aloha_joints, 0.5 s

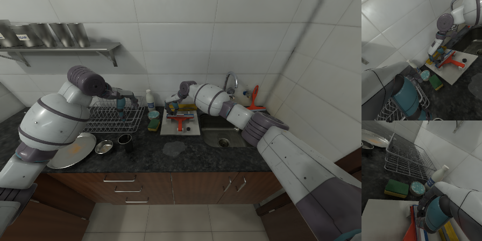R joints 87 16 -70 60 78 -56 -22, 890 62 84, 0 0 -100, 52 85 0, 17, tips 21 38 153, 34 76 154, 9 77 155. L joints 57 45 -20 117 50 -92 21, 688 272 245, 0 0 -100, -97 26 0, 86, tips 21 -5 153, 30 -111 155, 6 -112 154. Torso joints 507. Base. Head 0 42. Camera 180 0 644, 74 0 -67, 0 -100 0
[0.986, 0.784, -0.357, 2.036, 0.868, -1.605, 0.370, 0.72, 0.021, -0.005, 0.153, 0.030, -0.111, 0.155, 0.006, -0.112, 0.154, 1.526, 0.274, -1.220, 1.044, 1.366, -0.975, -0.390, 0.15, 0.021, 0.038, 0.153, 0.034, 0.076, 0.154, 0.009, 0.077, 0.155, 0.507, 0.000, 0.000, 0.000, -0.002, 0.735]

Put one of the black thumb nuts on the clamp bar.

[0.986, 0.784, -0.357, 2.036, 0.868, -1.605, 0.370, 0.73, 0.021, -0.005, 0.153, 0.030, -0.111, 0.155, 0.006, -0.112, 0.155, 1.519, 0.269, -1.220, 1.034, 1.363, -0.967, -0.397, 0.02, 0.022, 0.050, 0.149, 0.033, 0.069, 0.153, 0.009, 0.070, 0.152, 0.507, 0.000, 0.000, 0.000, -0.002, 0.735]
